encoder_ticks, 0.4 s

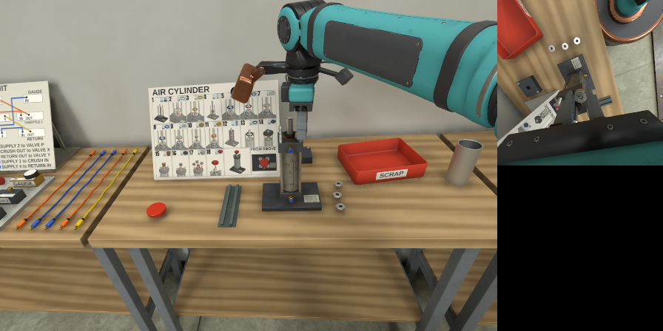R joints -14 -9 96 0 92 -53, 550 117 226, 0 0 -100, -92 40 0, 22. Base. Camera -18 317 539, 83 -10 -56, -17 -98 -9
1894,1950,3144,2048,3098,1443,22,0,0,2048

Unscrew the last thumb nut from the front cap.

1893,1950,3144,2047,3098,1507,32,0,0,2048
